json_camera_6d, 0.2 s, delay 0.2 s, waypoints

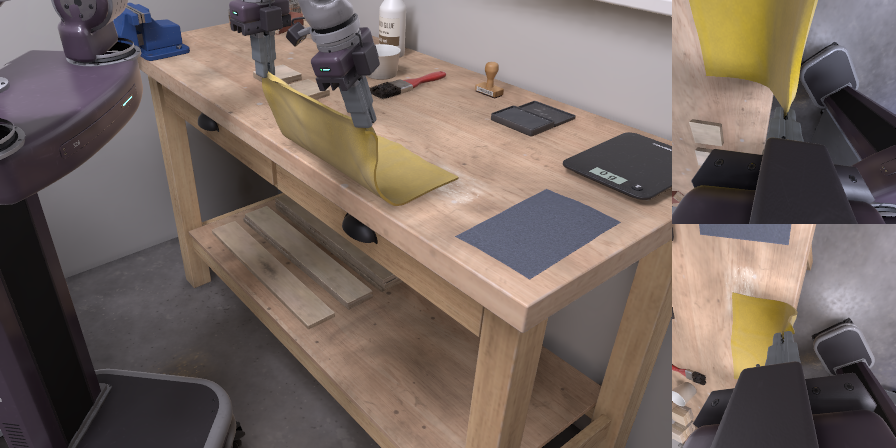R 42 -162 946, 30 75 59, -50 65 -57, 3. L -129 -282 1137, 3 84 54, -80 34 -50, 4. Camera 703, -2 -84 -54
{"right": {"position": [0.042, -0.162, 0.946], "rotation": [0.810, 0.124, -0.573, -0.504, 0.647, -0.572], "gripper": 0.003}, "left": {"position": [-0.129, -0.282, 1.137], "rotation": [0.604, 0.420, -0.678, -0.797, 0.345, -0.497], "gripper": 0.004}}

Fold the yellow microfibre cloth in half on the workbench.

{"right": {"position": [0.072, -0.153, 0.975], "rotation": [0.774, 0.183, -0.606, -0.542, 0.685, -0.487], "gripper": 0.000}, "left": {"position": [-0.099, -0.276, 1.166], "rotation": [0.605, 0.417, -0.678, -0.796, 0.349, -0.495], "gripper": 0.000}}
